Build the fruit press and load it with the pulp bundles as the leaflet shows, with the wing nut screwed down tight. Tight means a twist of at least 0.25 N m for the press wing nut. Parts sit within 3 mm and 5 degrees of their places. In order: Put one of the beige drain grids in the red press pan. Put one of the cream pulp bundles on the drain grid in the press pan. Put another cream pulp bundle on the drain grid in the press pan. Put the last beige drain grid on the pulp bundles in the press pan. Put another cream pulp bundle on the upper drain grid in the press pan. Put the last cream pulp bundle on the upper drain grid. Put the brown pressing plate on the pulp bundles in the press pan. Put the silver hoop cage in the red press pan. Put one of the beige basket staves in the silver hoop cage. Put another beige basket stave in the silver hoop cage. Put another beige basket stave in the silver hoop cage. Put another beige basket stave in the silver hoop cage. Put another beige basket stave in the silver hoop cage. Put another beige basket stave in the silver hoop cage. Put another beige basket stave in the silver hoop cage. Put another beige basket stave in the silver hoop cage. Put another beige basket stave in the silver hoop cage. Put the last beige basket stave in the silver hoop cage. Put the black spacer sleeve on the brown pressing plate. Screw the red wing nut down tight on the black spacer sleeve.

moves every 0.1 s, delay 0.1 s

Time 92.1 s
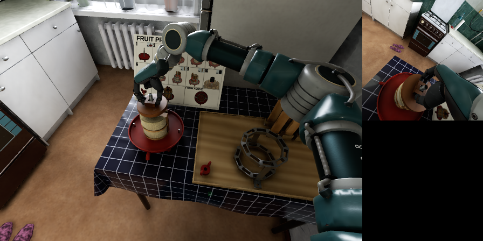C550 R474598354503600492402505520031t516523624i523570626m507570625r490543556l478541551e565556311

R499504499
R499504499
R500503499
hold
R499500499
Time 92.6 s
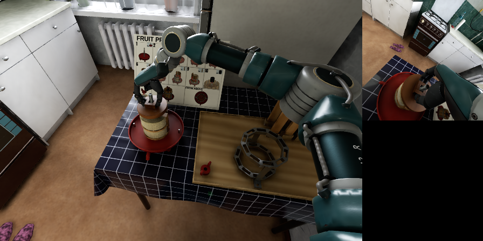C550 R474600354503600492402505520031t516523624i523570626m507570625r490543556l478541551e565557311

hold
hold
hold
R499509499t500525492
R499517499
R499517499
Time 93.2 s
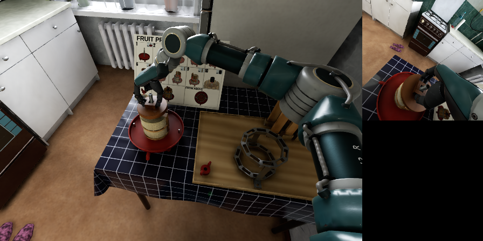C550 R474602354503600492402505520031t516523624i523570626m507570625r490543556l478541551e565558311

R499511499501500500500i499488497
R499506499
hold
R499504500
hold
Rt501520495i499493498m499491497
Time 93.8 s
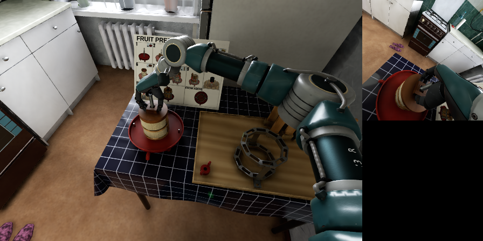C550 R474606354502600493402504520031t514522624i524568625m507569624r490543556l478541551e565561311

Rt500507499i500498500m500497500
R499503499t500499500i500501500m500501500
R499502499i500502500m500502500
R500502499t500499500i500503500m500503500
R500500499t500499499i500504500m500503500
R500497499t500496500i500508501m500507501r500499501l500499501
R499484499t500491500i500514501m500514502r500500503
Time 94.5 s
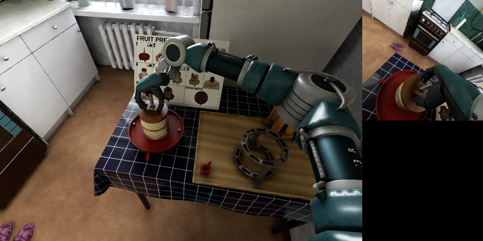C550 R474606354503600493402504520038t514519624i524571625m507572624r490543556l478541551e565561311

R499469498t500493500i500511500m500510501r500499504l501498505
R499454498i500505500r500497504l501499504
R502447498500500499500t501499500m499500500r500498506e496471501
R517457494500502498500l500500502e512472495
R534476489500504496500
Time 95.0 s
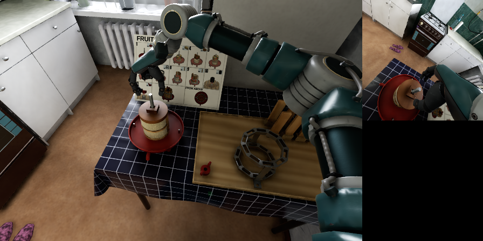C550 R476587353504600493402505520057t515511624i524583626m506583625r490540563l478540555e565552311

R549500485500505495500r500500502l500500502
R555517483500505495500
R557527482500505495500l501500502
R556528482499505494500e545510472
R556528481499505494500e541507470
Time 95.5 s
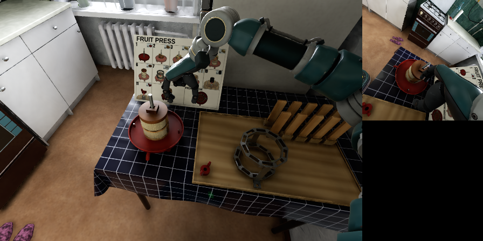C550 R503591346512599493405513529056t515511624i524582626m506582625r490540566l479539558e586551301

R556527482499505494500l500500501e538508468
R557527482499505494500e537510465
R556526482499505494500e534509463
R555526482499505494500e530507462
R553526483499504495500e526507463
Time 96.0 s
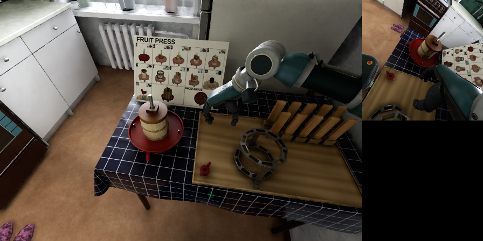C550 R535607337521597490411523538056t515511624i524582626m506582625r490540566l479539559e607556283

R543520486500503496500
R530514490500503496500
R515507495
R504502498
hold
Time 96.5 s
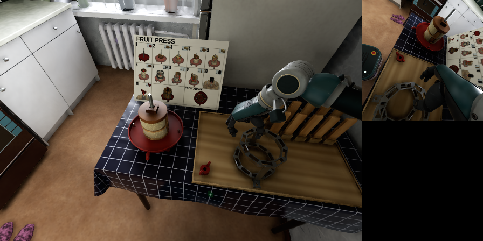C550 R552614332526596488414528542056t515511624i524582626m506582625r490540566l479539559e616558270

hold
R499506499t500503500i500498500m500497500
R499513499t500509500i500492500m500492500
R499517499t500512500i500488500m500488500
R499515499t500511500i500488500m500488500
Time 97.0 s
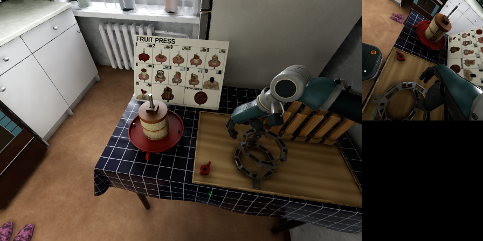C550 R552618332526596488414529542046t515516624i524578626m506577625r490540566l479539559e616559270

R499509499t500510500i500487500m500488500
Rt500510500i500487500m500488500
Rt500510500i500493500m500495500
Rt500504500m500495500
Rt500504498i499495498m500497498
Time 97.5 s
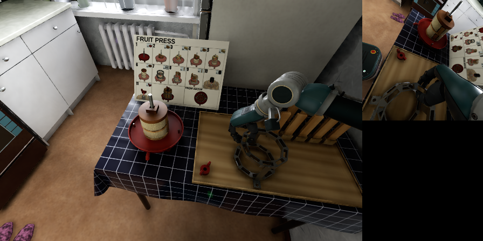C550 R552622332526596488414529542017t515530625i524562626m506562626r490540566l479539559e616560270

R499499499t501515494i498488496m500490496r500500498l500500498
Rt503527489i497484494m499486493r500500497
Rt503530488i497484494l501500497
Rt504531487m499487494r500500497
Ri497484494m500486494r500500497l501501498
Rt504529488m500487494l500500498
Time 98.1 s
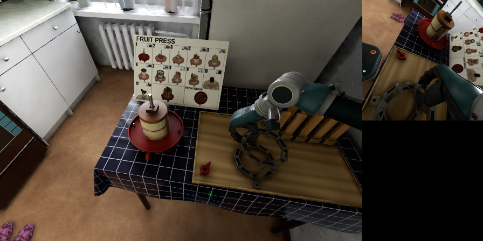C550 R552622332526596488414528542013t515531624i523559625m505559625r490540563l479539556e616560269

R498498500t503527489i498485494r500500497l500500498
Rt503525491i499486495m499489495l500500498
Rt503523491i498487495m500490495r500501497l500501498
Rt502521493i498489496m500491496l500501498
Rt502520493l500501498
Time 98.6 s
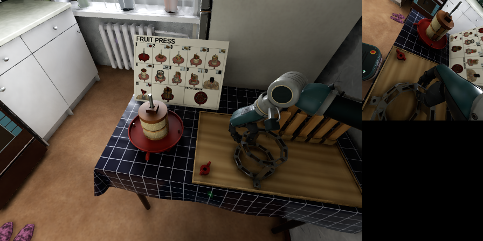C550 R552622332526596488414528543013t515531624i524559625m506559625r491540559l479540553e616560270

R499491499t502519494i498490497m499492497r499501499
R499479499t502518494l500501499
R498464499500499500500i498491497r499501499
R495450499499497499500m500493497r500501499
R488444501499494499500t502518494m500494497r500502499e493480512
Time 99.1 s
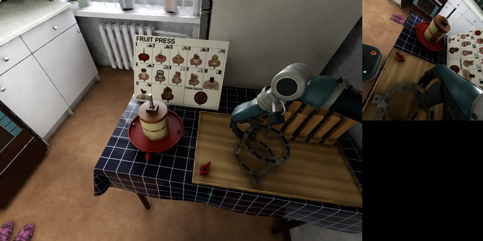C550 R552613332525596489414528542014t515530624i524559626m506559625r490542557l478542551e616558269

R477445502500490499500e488480520
R466451502500484499500e481480528
R455458503499477499500t502521493m500493497
R448463504499473499500
R443468504500472499500
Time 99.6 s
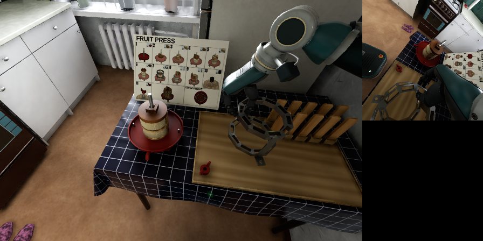C550 R538586333528596495406528520014t515530624i524559626m506559624r490543556l478542551e608548282

R442471503500471499500
R442471503500470500500e450484537
R442471503500470500500e445481533
R443471503500471499500
R443472503500471499500
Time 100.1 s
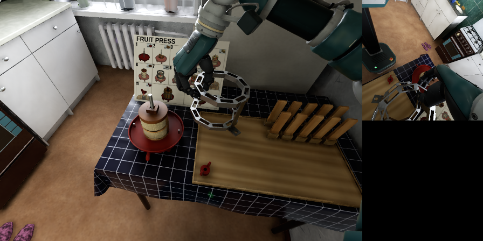C550 R508571336526596510410528468014t515530624i524559626m507559625r490543556l478542551e582540302

R443471503501471500500
R443474503501470500500e432481511
R442478503501470500500e428475503
R450495503501474499500e437486500
R465519502501482499500e461500500
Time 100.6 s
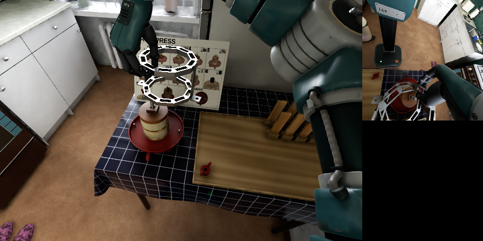C550 R477557338517596523440528425014t515530624i524559626m507559625r490543556l478542551e546530310

R481533501501490500500e485503500
R494533500e500501500
R500526499e505503501
R501519498t503522492i498490496m499492497e505506502
R500513498e504507502
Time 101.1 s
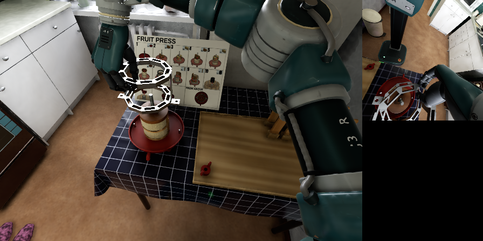C550 R467571339513596526455529415014t515530624i524559626m507559625r490543556l478542551e537530310

R500510499e502506502
R500508499e500505502
R500507499t504523492m499491497e500504501
Ri498489496e499502501
R500500498
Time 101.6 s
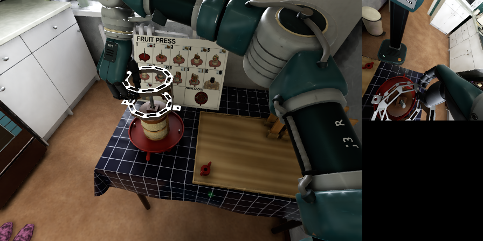C550 R467577339513596526455529416014t515530624i524559625m506559625r490543556l478542551e539533311

hold
hold
R499499499t502522492i499490496m500493497
R499503498502499499500
R499509496505497498500
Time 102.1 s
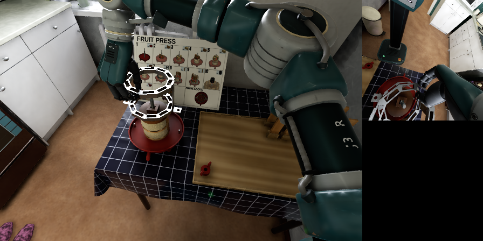C550 R467578339513596526455529416014t516530624i524559625m506559625r490543556l478542551e539534311

R500513495505497498500
R500514495504498498500
R500514497503499499500e502504501
R499514498e501504501
R499517499e500508502
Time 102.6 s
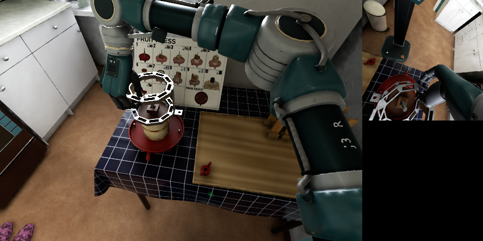C550 R467585338514594532459535416014t516530624i524559625m506559625r490543556l478542551e540535312

R500524499e500512503
R500529499e501514503
R500530498e501515503
R499527498e499515503
R499524499e499513502
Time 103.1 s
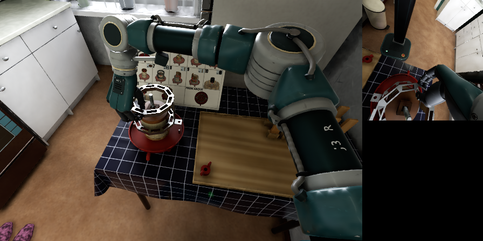C550 R467598338514594532459535416014t516530624i524559625m506559625r490543556l478542551e541542313

R499517498e500509501
R500507498t501523492i498490497
hold
hold
hold
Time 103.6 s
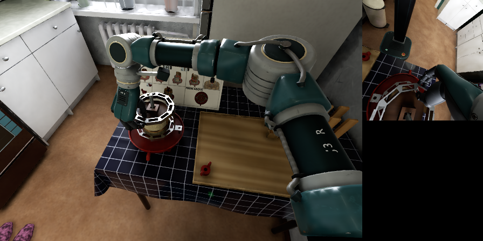C550 R467606338514594533459535416014t515530624i524559625m506559625r490543556l478542551e541546313

Rt502521493
hold
R500499499
hold
Rt502520493i498491497
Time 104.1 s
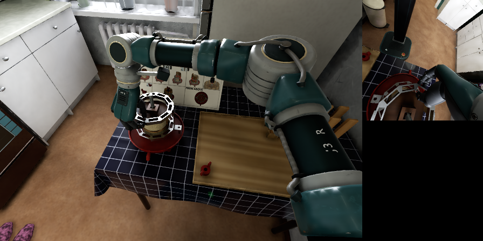C550 R468606338514594533459535416014t515530624i524559625m507559625r490543556l478542551e541546313

Rm499493497
hold
R499499499
R499500499501501500500t502521493
R499501499502503500500
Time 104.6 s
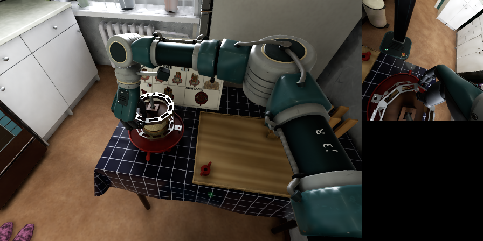C550 R468606338514594533459535416014t515530624i524559625m506559625r490543556l478542551e541546313

R499502499
R499503499
R499505499
R500505499
hold
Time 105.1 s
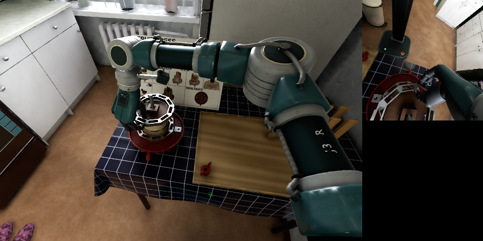C550 R467608338514593533456536417014t515530624i524559625m506559625r490543556l478542551e542547314

hold
hold
R501498502502500498500t501511497i499495499m500496499
R502497505505501496500t499500500i500499500m500499500
R501500503512501493500t500499500i500501500m500501500
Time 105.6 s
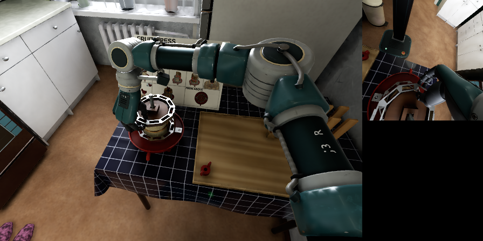C550 R468609339516593534457538418015t515529625i524560626m506559625r490543556l478542551e542547314

R500503500519500490500t500499499i500501499m500501499e489480497
R499507499523500488500t500498500i499500499m500500499
R499509498524500487500t500497500i499500499m500500499e482493498
R499509497522500488500t500497500i499504499m500503499r500498503l501498502e484507500
R500507498518500490500t500499500m500503499r500499503l501498503e487514501
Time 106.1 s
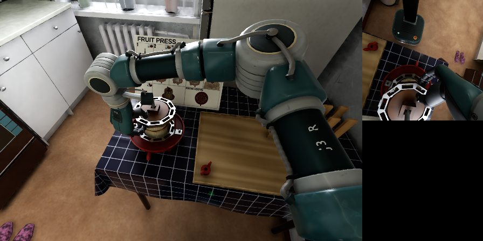C550 R468611340532570563467571438024t515527624i524566626m506565626r490543556l478542551e535540313

R499503497m500503500r500498506l501498506e494513501
R497499494501500500500r500500504l500499505e501513502
R496495492496500503500i500499500r500499502l500499503e504510502
R497493493495500503500m500499500r500500502l500500502e504509502
R499495495r500500502
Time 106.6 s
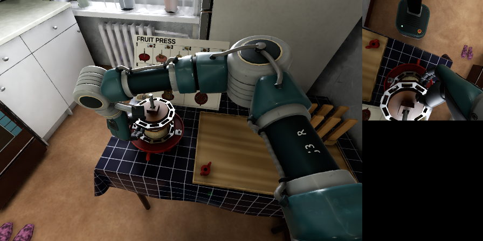C550 R466610337534564569470577443027t515526624i523568625m506568625r490541562l478539557e533546313

R500498498r500500502l500500502
Rr500500502
R499499499499500500500
hold
R500500499500500500500r500499501
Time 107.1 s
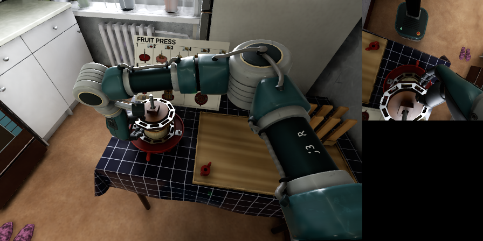C550 R466610337534566567469575442026t515526624i523567625m506567625r490541565l478539559e534548313

R500498499t500502500i500498500m500498500
R501487499500501500500t500505499e504504500
R505476500499504501500t500502500i500499500e506504501
R521478503497514502500t500505499i500498500m500498499
R537487507494524504500t501511497i499495499m500494498r500500497l501501498
R547496508493530506500t500499500i500500501m500500501r500500501l501500500
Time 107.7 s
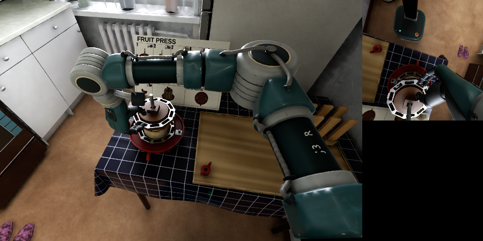C550 R471603337539568563463574443021t515530624i523565625m506565625r490540566l478539559e538548314

R550499509493532507500t500495501i500502500m500502501r500500501
R551500508494533508500e551505493
R551500508495533508500
R551500508497532508500
R550501508498532509500
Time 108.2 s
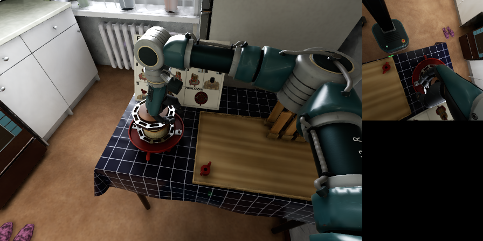C550 R498602341554580525426560468022t515529624i523565625m506565625r490540566l479539559e563550311

R551501508498533510500
R552500508499533510500
R553500508501532509500e549505469
R552500507503532509500e546502466
R552501506504532509500
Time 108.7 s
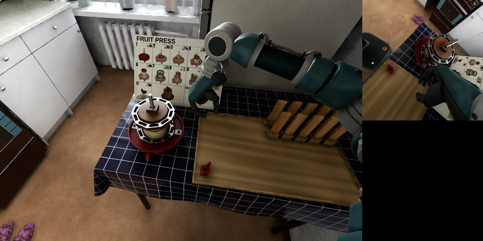C550 R525602345543590492412544518022t515528624i523566625m506565625r490540566l479539559e591555298

R552501506504532509500
R553501506505532508500
R552501506507532507500
R552501505508532506500
R552500505508532505500
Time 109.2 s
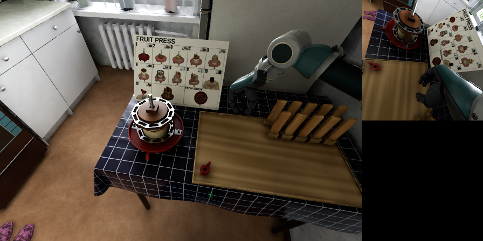C550 R553603349518597481433526570022t515528624i523566625m506566625r490540566l479539559e611558277

R552501505509533504500e520499461
R551501505510533503500e516498464
R551501504510532502500e513499467
R548502503510530501500
R537506502508524500500
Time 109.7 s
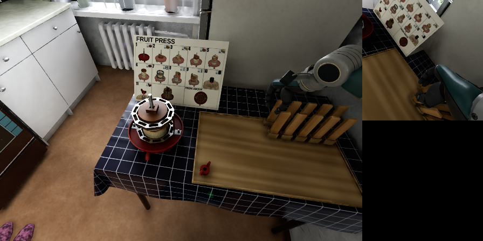C550 R581604352501600493485508599022t515528624i523566625m506566625r490540566l479539559e621558258

R524509501505516499500
R511507501502508499500
hold
hold
hold
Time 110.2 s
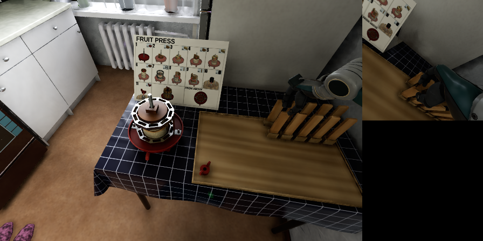C550 R593607354500600501511499599022t515528624i523566625m506566625r490540566l479539559e623559253

hold
R499499499
R499503499t500504500i500497500m500495500
R499510498501500500500
R498514497t500504500i500497500m500495500
R499515498t500503500i500496500m500495500
